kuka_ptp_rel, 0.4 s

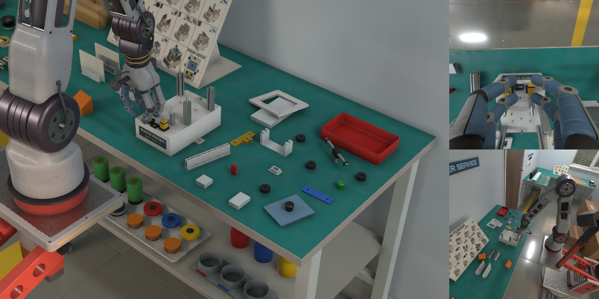R joints -8 13 144 -2 19 -79, 636 45 109, 8 0 -100, 1 100 0, 22, tips 18 -19 147, 18 19 147, -18 19 147, -18 -19 147. Torso joints 355. Base. Camera -389 -1053 1100, 62 51 -59, 64 -76 2

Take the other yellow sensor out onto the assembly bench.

PTP_REL {A1 -2.21, A2 2.79, A3 1.16, A4 -2.40, A5 -4.80, A6 4.96}
GRIP(22.4)
